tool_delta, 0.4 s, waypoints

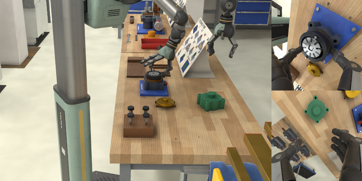R 420 548 1672, -4 100 -2, -90 -3 44, 75, tips 0 -47 145, 23 45 146, 0 45 147, -23 45 147. L 127 707 1821, -44 88 -17, 82 47 33, 69, tips 0 45 145, 23 -102 129, 0 -42 147, -23 -102 129. Base. Camera 806, 1 41 91, 100 -1 0

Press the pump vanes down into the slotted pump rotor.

R500500500500500500499t500499500i500501500m500500500r500501500 L500498503501499500501t500500500i500499500m500500500r500500499 B500500500
